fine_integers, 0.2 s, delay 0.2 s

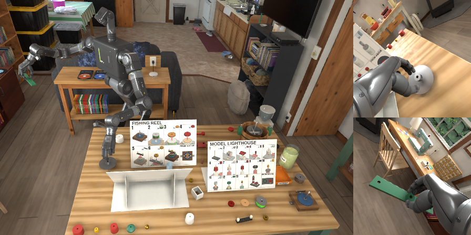R 502 -397 288, 5 -2 -100, 98 -20 5, 20, tips 15 27 124, 24 61 126, 7 64 125, -10 43 56, -22 42 51. L 479 506 64, 4 3 -100, -81 -59 -5, 38, tips 15 -20 125, 23 -73 126, 7 -73 126, -10 -40 66, -21 -39 60. Base. Camera 1070 1486 1161, -64 -49 -58, -64 77 6
50246,-39656,28784,24004,19583,385,2038,1512,2703,12400,2367,6091,12565,659,6391,12529,-999,4331,5553,-2193,4185,5055,47918,50605,6375,-27578,14095,-298,3757,1517,-2040,12467,2335,-7282,12550,670,-7312,12588,-957,-4010,6598,-2135,-3878,5966,0,0,0

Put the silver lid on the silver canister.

50252,-39620,28861,24000,19586,365,578,1785,4481,11897,2271,5249,12255,663,5559,12195,-1030,4273,5564,-2155,4185,5049,49086,51514,4409,-27567,14087,-421,3755,1533,-2036,12465,2332,-7287,12548,667,-7317,12585,-961,-4009,6602,-2098,-3878,5902,9,5,-1
